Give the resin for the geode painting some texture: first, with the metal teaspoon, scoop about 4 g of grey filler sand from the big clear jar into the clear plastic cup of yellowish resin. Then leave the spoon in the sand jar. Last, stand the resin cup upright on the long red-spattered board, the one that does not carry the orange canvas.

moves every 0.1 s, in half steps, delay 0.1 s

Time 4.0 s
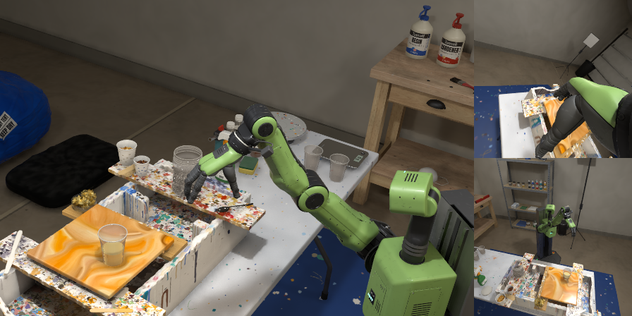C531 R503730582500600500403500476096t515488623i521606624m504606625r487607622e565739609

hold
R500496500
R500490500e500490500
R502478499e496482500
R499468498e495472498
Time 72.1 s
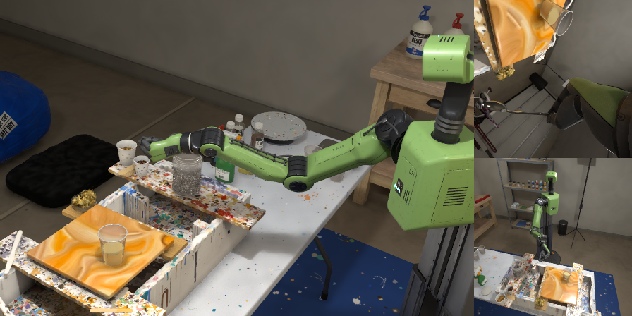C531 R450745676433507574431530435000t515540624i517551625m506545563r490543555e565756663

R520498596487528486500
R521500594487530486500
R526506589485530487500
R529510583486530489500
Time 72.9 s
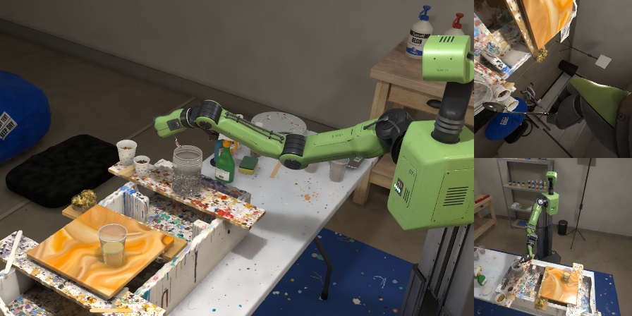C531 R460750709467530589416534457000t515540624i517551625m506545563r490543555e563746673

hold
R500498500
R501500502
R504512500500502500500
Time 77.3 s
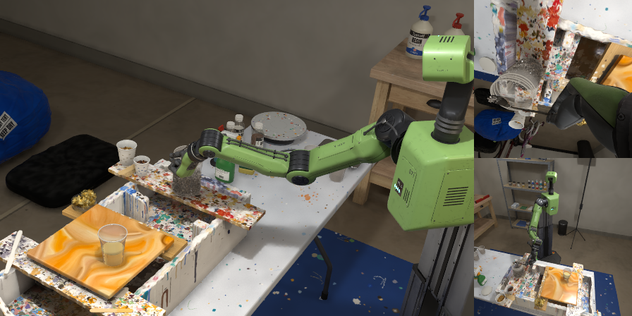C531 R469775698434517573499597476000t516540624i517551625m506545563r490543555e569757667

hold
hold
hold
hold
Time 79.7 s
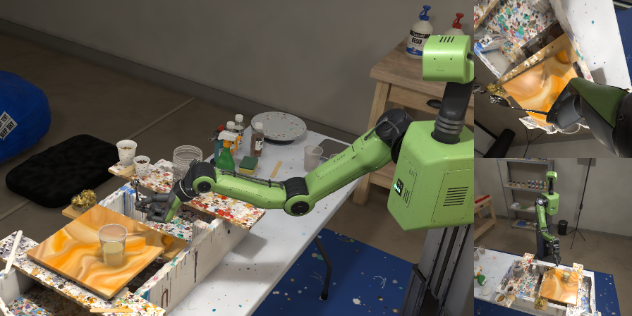C531 R451777629401514507514599495000t516540624i517551625m506545563r490543555e563762634

R498510409494484501500t503531484i507467479
R498506409492486502500
R495502408490488502500
R492500411488488503500
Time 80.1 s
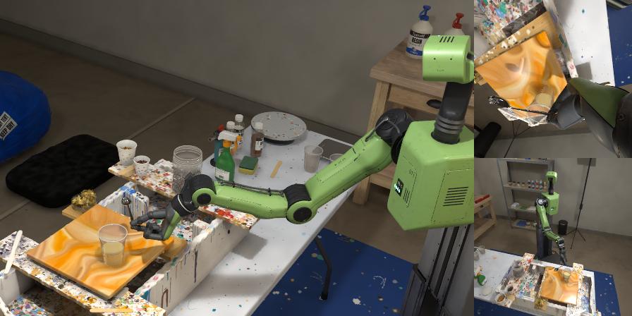C531 R450779610401514495514599492000t515540624i517551625m506545563r490543555e563762624

R489498417488492508500
R485496430489494509500
R487498447489496509500
R490500463492498506500
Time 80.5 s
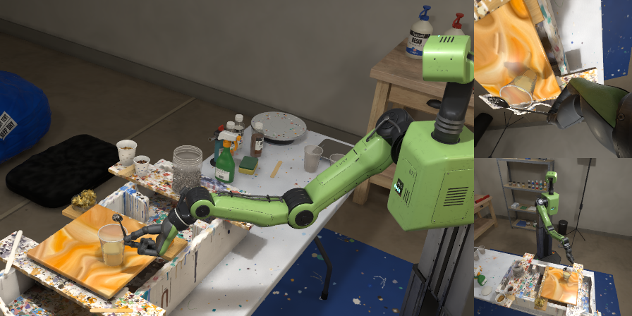C531 R448778591401508488510598484000t515540624i517551625m506545563r490543555e562758615

R495500480495500504500
hold
hold
hold
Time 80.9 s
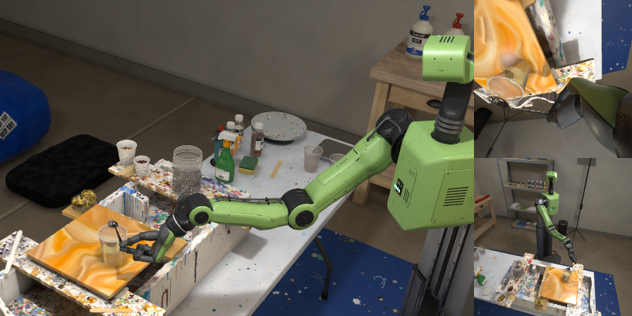C531 R447778587401505487507598480000t515540624i517551625m506545563r490543555e562758614

hold
hold
hold
hold
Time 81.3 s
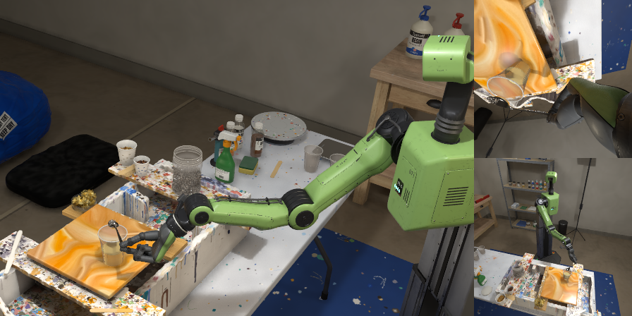C531 R447778587401505487507598480000t515540624i517551625m506545563r490543555e562758614

hold
R497496499495504502500
R495492498489506505500
R491490495482510508500
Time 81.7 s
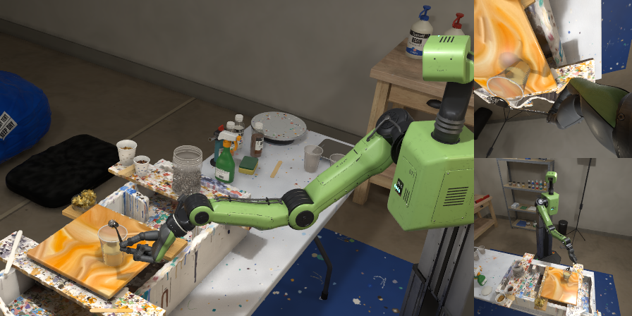C531 R447778587401504488506598479000t515540624i517551625m506545563r490543555e562758614

R489486496476514511500
R490484498473516512500
R491484500473514512500
R491482500473514512500
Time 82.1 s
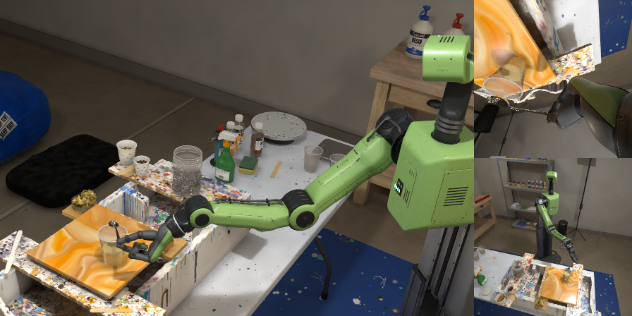C531 R444774587400495499496592461000t515540624i517551625m506545563r490543555e563759613

R491482500473512512500
R492482502473512512500
R493482503472512511500
R495480504470510511500
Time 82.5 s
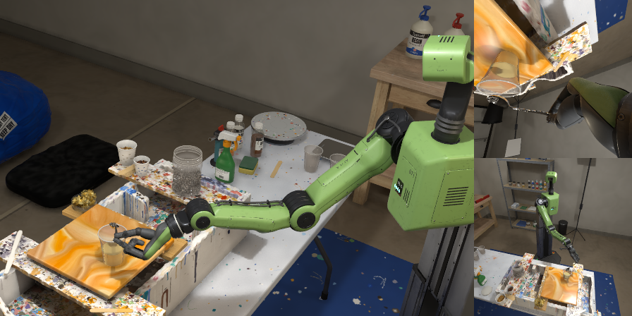C531 R443771587401488509485583446000t515540624i517551625m506545563r490543555e563759613

R496482506471510513500
R497482508471508513500
R497482508471508513500
R498482510470508511500
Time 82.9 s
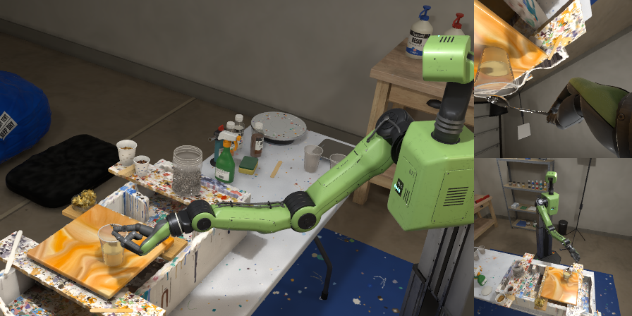C531 R442767589403483519474567431000t515540624i517551625m506545563r490543555e564760614

R501482511470506511500
R501482511471506513500
R501484513471504513500
R502486514470504511500
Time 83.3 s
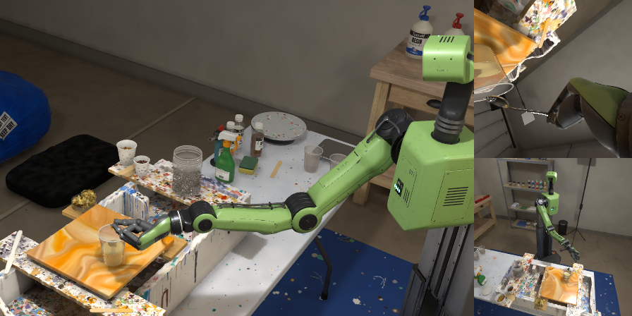C531 R441763592406480529465548419000t515540624i517551625m506545563r490543555e565762615

R503486516470504511500
R506486517469502514500
R507486516471502513500
R507490515476500511500t506532484
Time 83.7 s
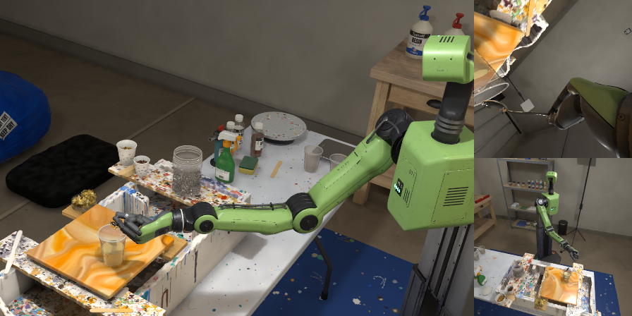C531 R442760596409479536459522411000t514540624i517551625m506545563r490543555e567764618

R505490511484500507500
R502496505491500504500
hold
hold
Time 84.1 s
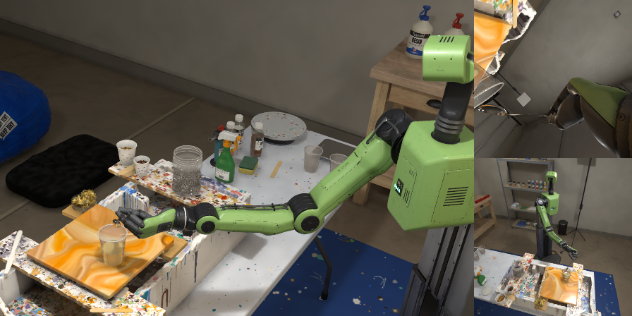C531 R443758598410479539459511410000t514540624i517551625m506545563r490543555e568765619

hold
hold
hold
hold
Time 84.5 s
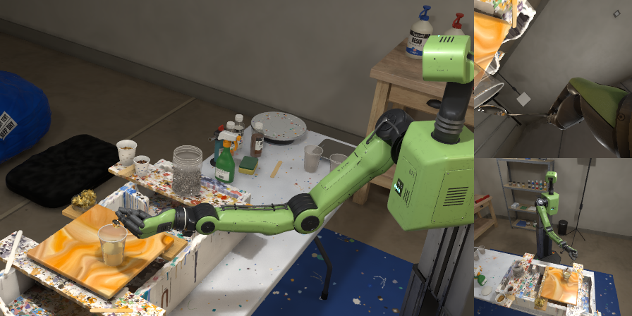C531 R443758598410479539459511410000t514540624i517551625m506545563r490543555e567765619

hold
hold
hold
R499490516500502500500
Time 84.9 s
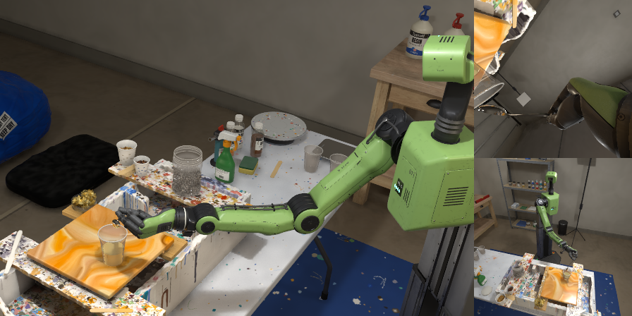C531 R443758598410479539459511410000t514540624i517551625m506545563r490543555e567765619

R497478537500504500500
R497470565499506498500
R499468584498508495500
R504470595498510492500
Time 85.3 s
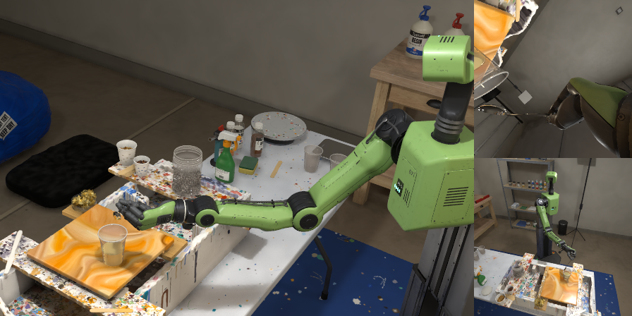C531 R443754608411480542456511411000t514540624i517551625m506545563r490543555e567766626

R507474596498512492500t507532483i507468480
R507476596500512491500
R508478595499514489500
R509480597499514487500
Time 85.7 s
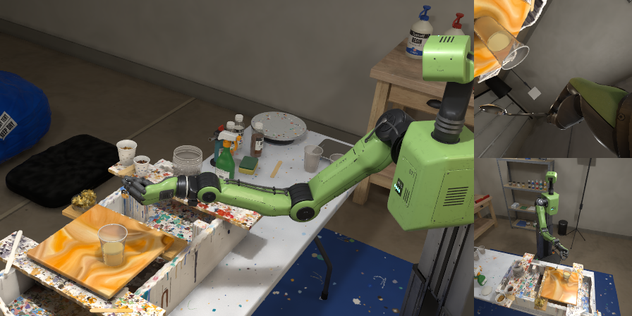C531 R444749625414485548450513414000t514540624i517551625m506545563r490543555e567766635

R510480599499516487500
R510482599499518487500
R512486598499518487500
R512488598498520486500
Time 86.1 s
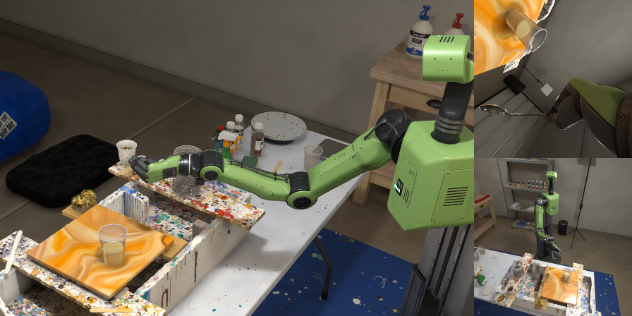C531 R446746646418494557442517420000t514540624i517551625m506545563r490543555e567764648

R512492598497522484500
R514494597497524484500
R515498596495524485500
R517502595493526484500
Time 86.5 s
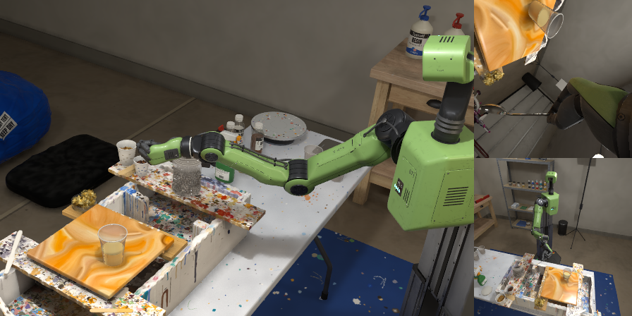C531 R449745667428504569433523429000t514540624i517551625m506545563r490543555e566759659

R519504595493526484500
R522506596491528484500
R525508594490530483500
R528508590488530483500
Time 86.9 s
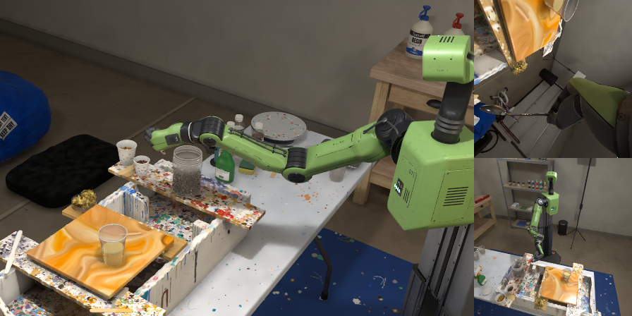C531 R454746690446518582423528443000t514540624i517551625m506545563r490543555e565752669

R530508585489530485500
R528506571491524489500
R522506549494518492500t508532483
R513502525
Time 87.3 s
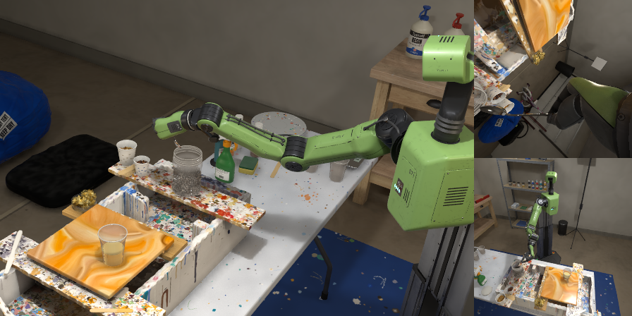C531 R460749707464529589416532456000t514540624i517551625m506545563r490543555e564747673

R505498506499504498500
R500498500
hold
hold
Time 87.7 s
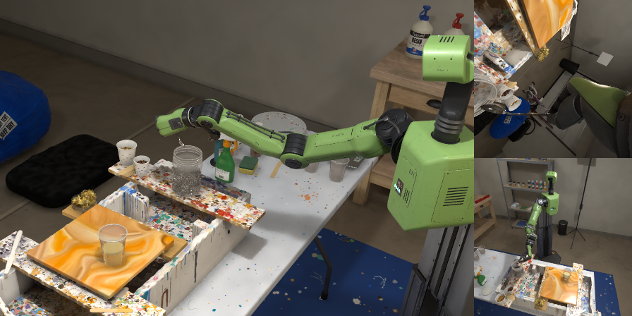C531 R461749709467530589416533458000t515540624i517551625m506545563r490543555e564747673

R502512499501500502500
R506526499499500503500
R512542501497500503500
R512554503
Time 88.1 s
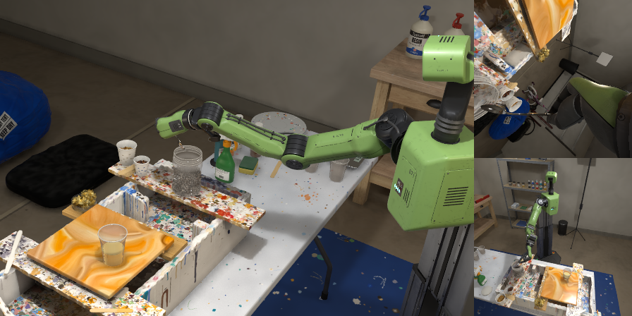C531 R462753709467530589415532457000t515540624i517551625m506545563r490543555e567749674

R517560508499500503500
R519558509
R521556508499500503500
R522552505
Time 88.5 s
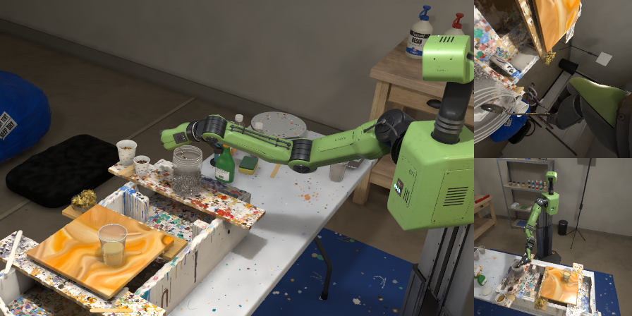C531 R465764711466531589415530457000t515540624i517551625m506545563r490543555e572753677

R520542506499500503500
R516532506499500503500
R516526506499500503500
R516524506
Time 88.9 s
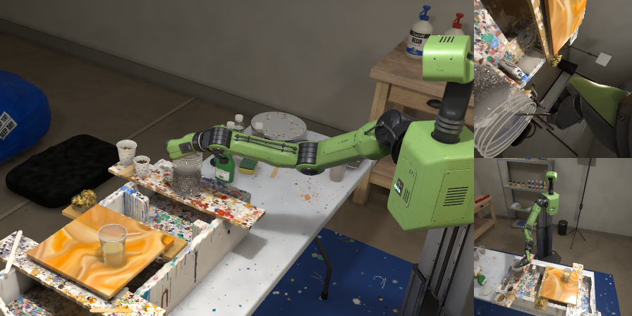C531 R469773712464532588415528456000t515540624i517551625m506545563r490543555e577756679

R519520507499504498500
R519514509501506493500
R511506506506504484500
R500502500513502474500
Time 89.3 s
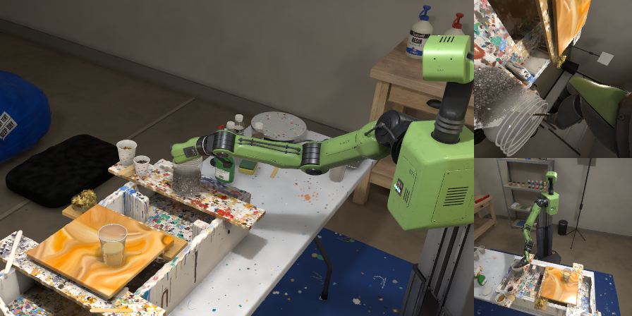C531 R473777715467533589415531457000t515540624i517551625m506545563r490543555e580757681

R490502492515496471500
R485502487515492471500
R485502487514490472500
R485500487513488470500
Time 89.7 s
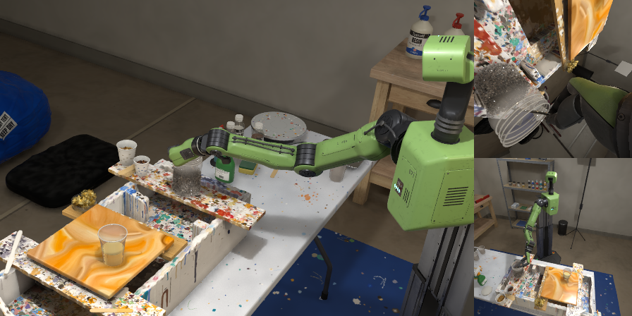C531 R471778713470530591423549459000t516540624i517551625m506545563r490543555e574756676

R484496485514486472500
R485492482513484474500
R488494479513482476500
R492496477514480478500
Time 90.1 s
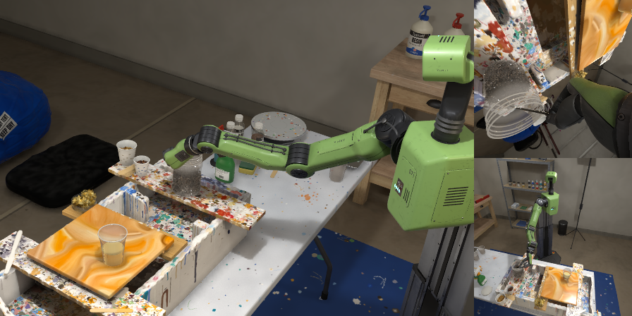C531 R468777710467527590440567457000t517540624i517551625m506545563r490543555e568753671

R496500477517478479500
R496502477517478479500
R499504478515478480500
R502502479515478480500
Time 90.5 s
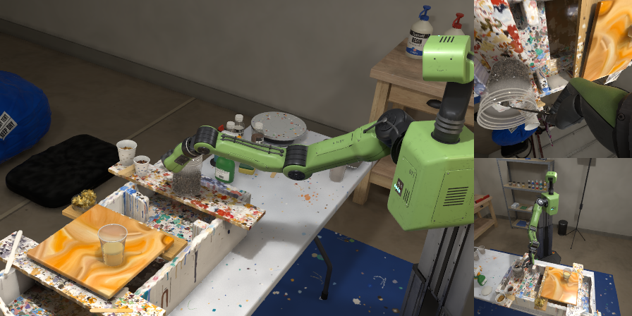C531 R466777705456523587458581458000t516540624i517551625m506545563r490543555e566753668

R504502480517478479500
R508500483518478481500
R510498484518480481500
R511496486518480481500
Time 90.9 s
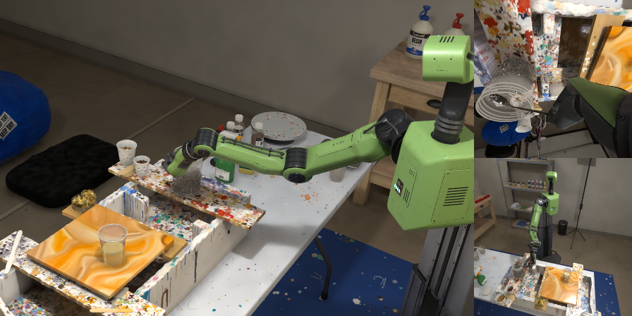C531 R467777701444519581480591464000t517540624i517551625m506545563r490543555e567755666

R512494488518480481500
R513492490518480481500
R512490492515484484500
R509494496510488489500t504533483i507468481
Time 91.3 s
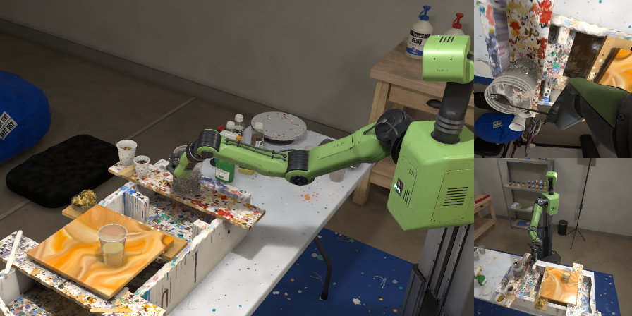C531 R469776698435518574497597474000t517540624i517551625m506545563r490543555e568757666

R505496498506494495500
hold
hold
R500500500
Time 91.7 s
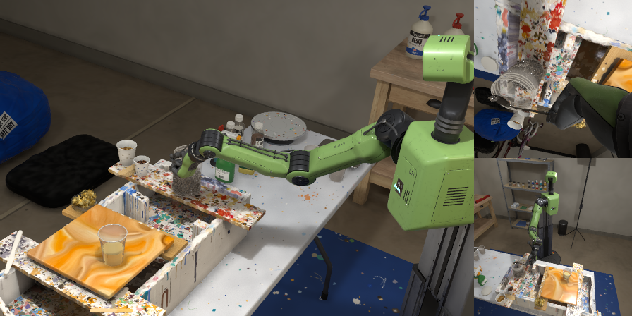C531 R470775697433518572502597478000t516540624i517551625m506545563r490543555e569757667

hold
hold
hold
hold
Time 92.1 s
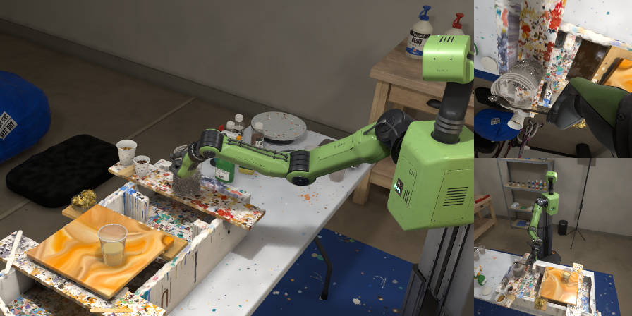C531 R470775697433518572502597478000t516540624i517551625m506545563r490543555e569757667

hold
R496500491504494498500
R493500479507486497500
R488500468509480496500
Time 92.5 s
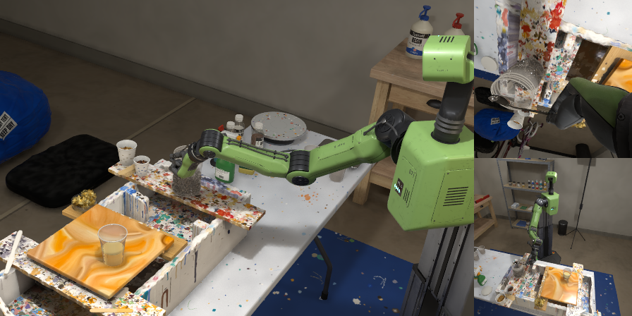C531 R469775697432517571502598478000t516540624i517551625m506545563r490543555e569757667

R484498459511474495500
R479498448513470494500
R477500440511468495500
R476500432510470498500
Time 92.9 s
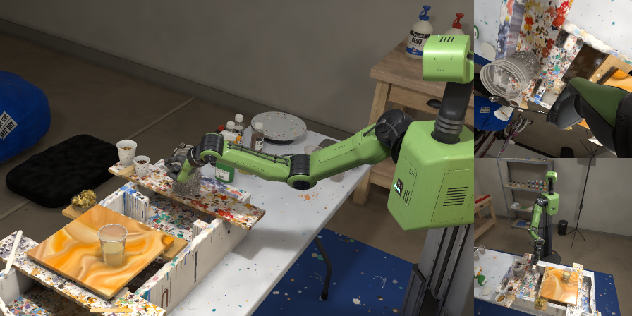C531 R466775688420515558509599487000t516540624i517551625m506545563r490543555e569760663

R474500424508470498500
R473500418506470499500
R474500415504472500500
R478502413503474501500
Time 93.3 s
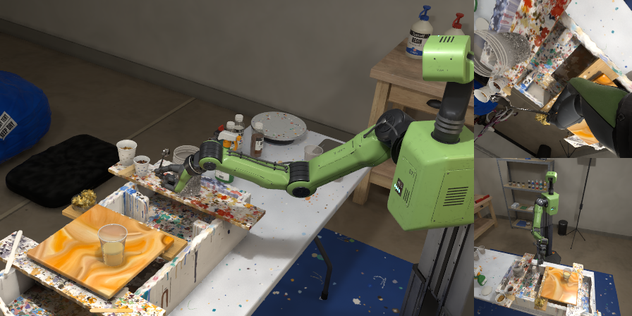C531 R460775672409514540513599495000t516540624i517551625m506545563r490543555e568762656

R481504414500476500500
R482506413500478500500
R483506411498478501500
R486508412498478501500
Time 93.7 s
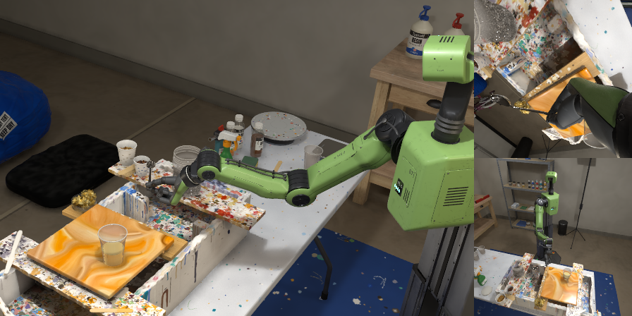C531 R456776653404513523513599498000t516540624i517551625m506545563r490543555e566763647

R488508411498480501500
R491508412496482500500
R490508410496482500500
R492508409494484501500
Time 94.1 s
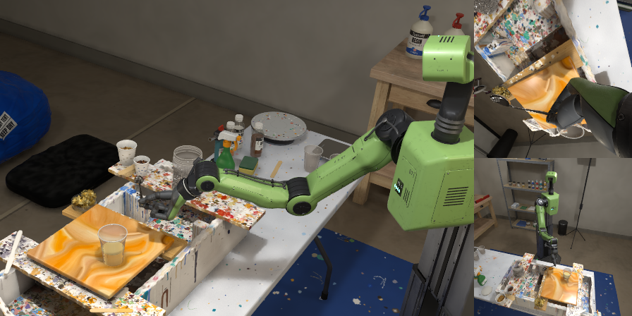C531 R453778631401513507513599497000t516540624i517551625m506545563r490543555e565764635

R494508410491486500500
R496506409491486500500
R493502408491488500500
R492500409490488502500
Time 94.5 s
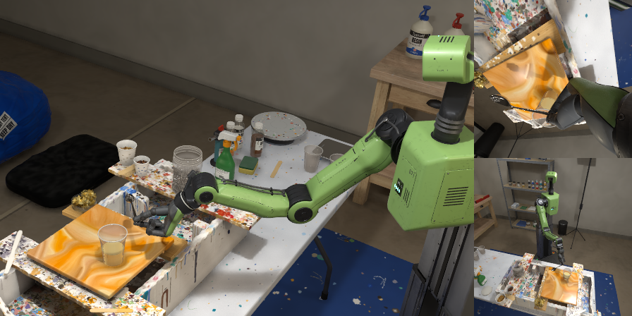C531 R452779614401513497513599494000t516540624i517551625m506545563r490543555e565763627

R490498410488490503500t504532484i507467480
R487498418487492506500
R483498429488494508500
R485500448491496509500
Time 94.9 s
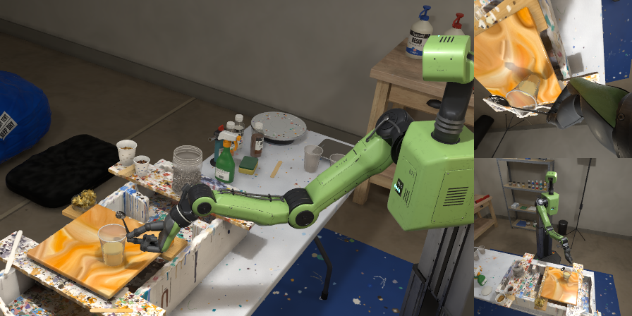C531 R449779596401510489512598487000t516540624i517551625m506545563r490543555e563760618

R490498463493498508500
R496500482495498504500
hold
hold
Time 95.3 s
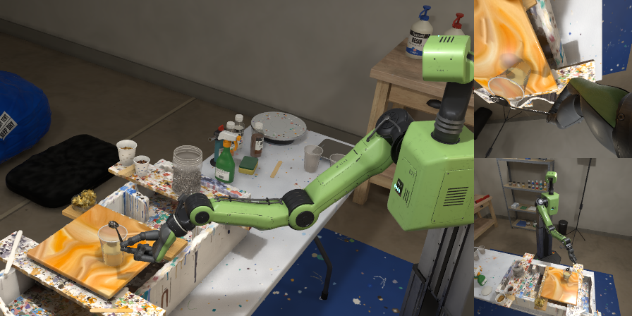C531 R447778587401505487507598481000t516540624i517551625m506545563r490543555e562758614

hold
hold
hold
hold
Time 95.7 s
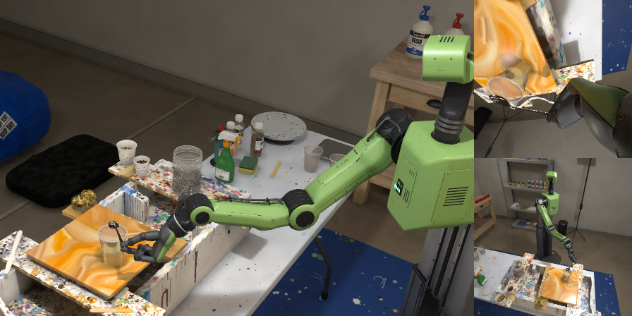C531 R447778587401505487507598481000t516540624i517551625m506545563r490543555e562758614

hold
hold
R497496499495504502500
R494492496487508506500
